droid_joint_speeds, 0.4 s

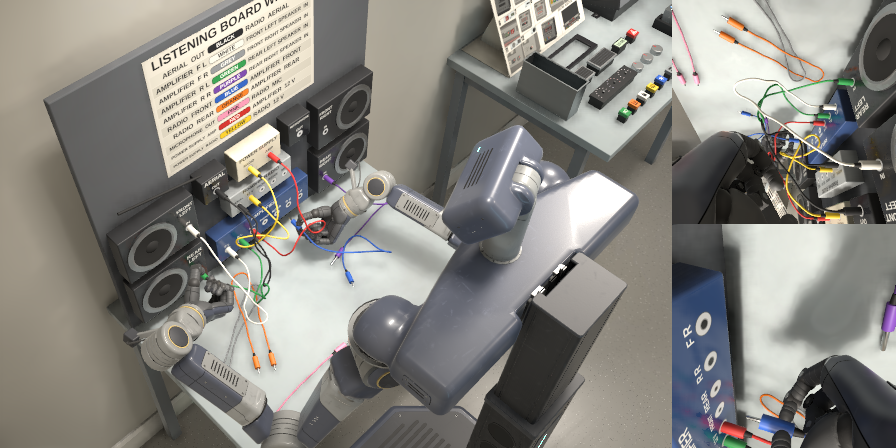R joints 29 24 -42 81 56 -64 125, 568 -33 116, 49 87 -2, 0 -3 -100, 2, tips 18 34 106, 20 56 108, 7 45 62, -10 43 56, -22 42 50. L joints 62 40 -29 95 90 -104 153, 490 272 329, 67 -73 12, 21 35 91, 12, tips 18 -28 106, 18 -67 108, 7 -44 74, -10 -40 66, -21 -39 59. Torso joints 571. Base. Camera -272 718 1571, 42 -45 -79, -71 -70 2

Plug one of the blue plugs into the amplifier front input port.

[-0.36, 0.17, 0.02, -0.32, 0.03, 0.31, 0.22, 1.00, 0.000, 0.007, -0.003, 0.001, -0.007, -0.004, 0.000, 0.000, 0.000, 0.000, 0.000, 0.000, 0.000, 0.000, 0.000, 0.00, 0.00, 0.00, 0.01, 0.00, 0.00, 0.00, 0.87, 0.000, 0.000, 0.000, 0.000, 0.000, 0.000, 0.000, 0.000, 0.000, 0.000, 0.000, 0.000, 0.000, 0.000, 0.000, 0.000, 0.000, 0.000, 0.000]
